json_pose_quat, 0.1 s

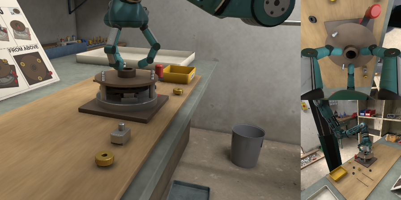R 427 253 110, 0 0 -100, -96 28 0, 50, tips 0 -33 138, 29 17 139, -29 17 138. Base. Camera 21 681 237, 58 -74 -34, -78 -62 2
{"arm": {"position": [0.427, 0.253, 0.110], "rotation": [0.001, 0.601, -0.800, -0.001], "gripper": 0.050, "thumb": [0.000, -0.033, 0.138], "index": [0.029, 0.017, 0.139], "middle": [-0.029, 0.017, 0.138]}, "base": [0.000, 0.000, 0.000]}

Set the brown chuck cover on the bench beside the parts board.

{"arm": {"position": [0.428, 0.252, 0.096], "index": [0.030, 0.017, 0.138], "middle": [-0.029, 0.017, 0.139]}}
